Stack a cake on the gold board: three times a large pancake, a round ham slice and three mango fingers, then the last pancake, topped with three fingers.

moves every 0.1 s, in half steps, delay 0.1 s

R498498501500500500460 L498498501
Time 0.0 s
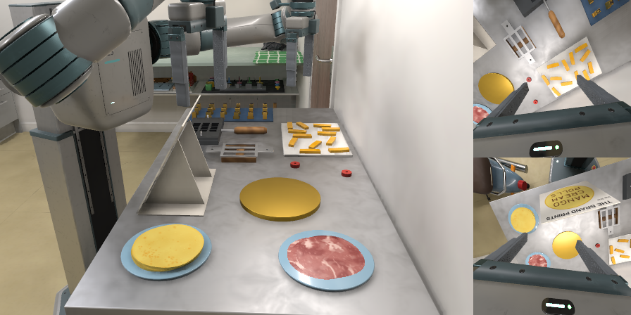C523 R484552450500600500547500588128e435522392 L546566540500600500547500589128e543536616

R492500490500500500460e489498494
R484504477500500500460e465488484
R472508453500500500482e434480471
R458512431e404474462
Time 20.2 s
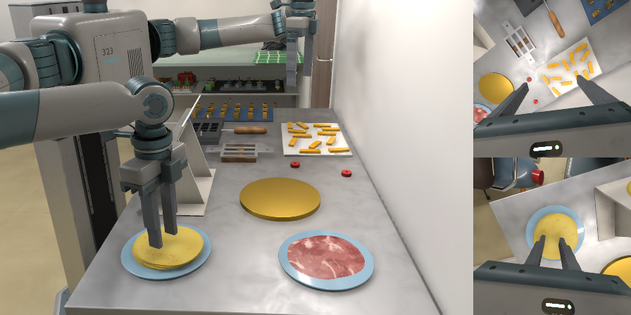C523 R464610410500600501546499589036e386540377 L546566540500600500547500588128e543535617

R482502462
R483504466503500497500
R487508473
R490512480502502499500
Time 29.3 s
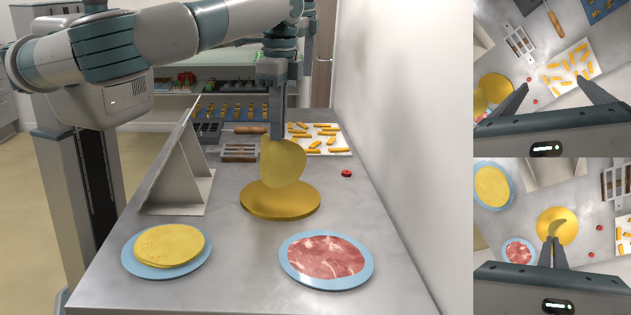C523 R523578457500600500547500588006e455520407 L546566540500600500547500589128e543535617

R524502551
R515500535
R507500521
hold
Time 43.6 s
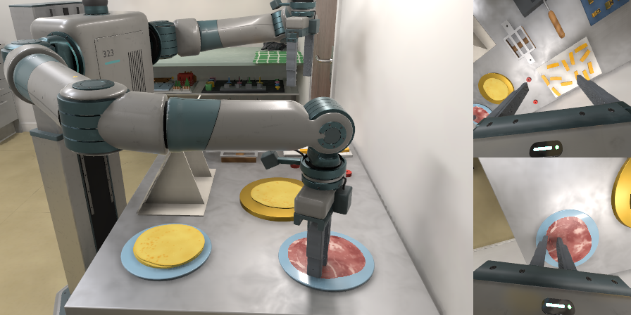C523 R534616395502600503546496588024e447544398 L546566540500600500547500588128e543535617

R501500508502500499500
R501500508502500499497
hold
R497500503502502499497
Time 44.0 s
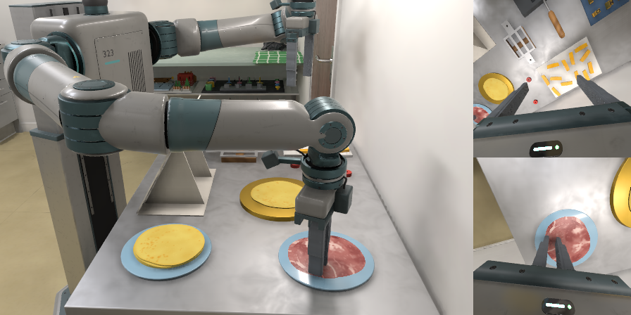C523 R535616396503600504546495588018e447544398 L546566540500600500547500588128e543535617

hold
R496500502500500500497
hold
hold
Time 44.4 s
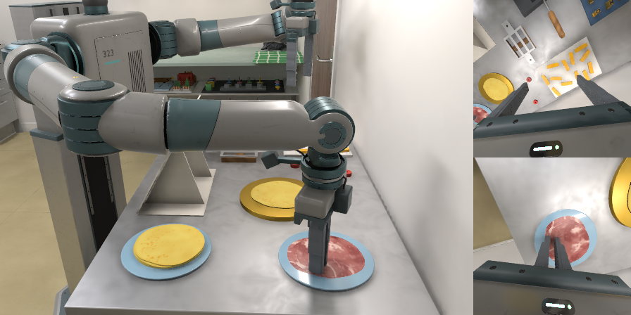C523 R535616396503600505547495588012e447545398 L546566540500600500547500588128e543535617

R500502504500500500497
R501502508
R501502508500500500497
hold
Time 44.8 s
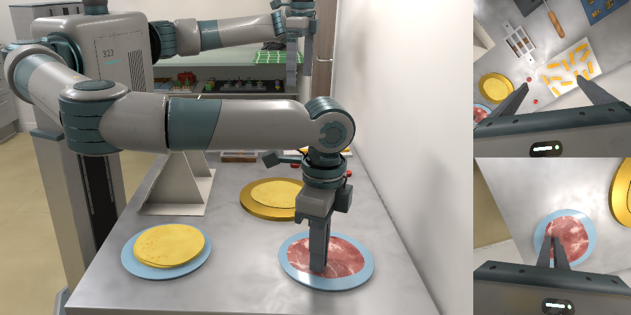C523 R535616397503600505547495588003e447545399 L546566540500600500547500588128e543535617

R499502503500500500497
hold
hold
R496502502500500500506
hold
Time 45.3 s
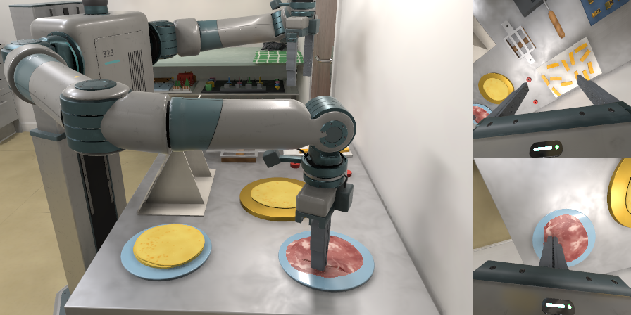C523 R535616397503600505547495588002e448545399 L546566540500600500547500588128e543535617

hold
R498500501
R498496501
R499490503498500501500
R499484503
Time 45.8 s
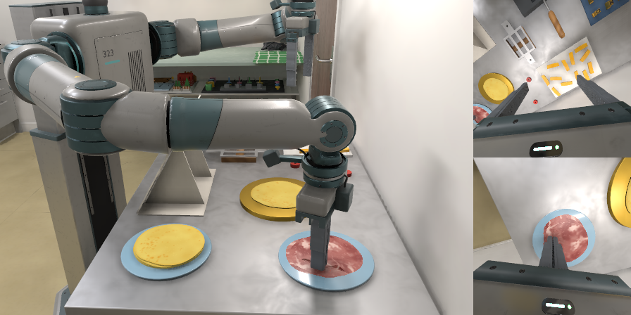C523 R535616397503600505547495588002e448545399 L546566540500600500547500588128e543535617

R500476504496500502500
R498470505496500502500
R500466506494500502500
R500466506
